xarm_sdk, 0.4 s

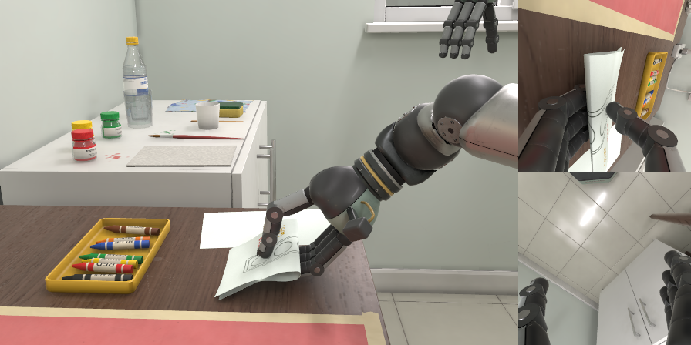R 557 51 1006, 0 0 -100, 0 100 0, 126, tips 0 -75 145, 23 74 147, 0 74 147, -23 74 147. L 467 671 791, 53 54 -65, 46 46 76, 0, tips 0 11 144, 23 -6 146, 0 -7 147, -23 -6 146. Camera 13 1084 1088, 73 -62 -29, -65 -76 -1
right.set_servo_cartesian([557.3, 50.8, 1005.6, -179.8, -0.1, -179.9])
right.set_gripper_position(850)
right.move_thumb(0.0, -75.3, 145.1)
right.move_index(23.0, 73.6, 146.7)
right.move_middle(0.0, 73.6, 146.7)
right.move_ring(-23.0, 73.6, 146.7)
left.set_servo_cartesian([466.8, 670.5, 791.1, 130.6, 0.0, 135.2])
left.set_gripper_position(0)
left.move_thumb(0.0, 10.8, 144.4)
left.move_index(23.0, -5.7, 146.3)
left.move_middle(0.0, -6.7, 146.8)
left.move_ring(-23.0, -5.9, 146.0)

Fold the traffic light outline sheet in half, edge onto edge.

right.set_servo_cartesian([557.5, 51.0, 1005.6, -179.9, -0.1, -179.9])
left.set_servo_cartesian([463.4, 666.5, 783.9, 135.2, 0.0, 135.2])
left.move_thumb(0.0, 10.5, 144.3)
left.move_index(23.0, -5.4, 146.2)
left.move_middle(0.0, -5.9, 146.6)
left.move_ring(-23.0, -5.2, 145.3)
